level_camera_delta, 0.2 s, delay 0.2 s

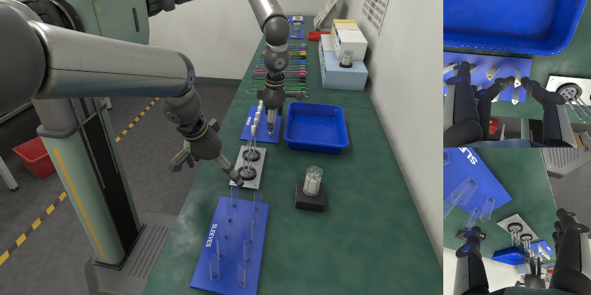R -28 464 562, 24 93 28, -75 0 66, 126, tips 0 -75 145, 23 74 147, 0 74 147, -23 74 147. L 157 508 842, 1 100 5, -24 5 -97, 8, tips 0 15 144, 23 -84 143, 0 -11 146, -23 -81 143. Base. Camera 568, -2 58 81, 100 3 0

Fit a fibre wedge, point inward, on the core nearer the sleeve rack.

R500500500i500500500m500500500r500500500 L500474497500500500492t500496499i500503501m500508497r500504502 B500500500
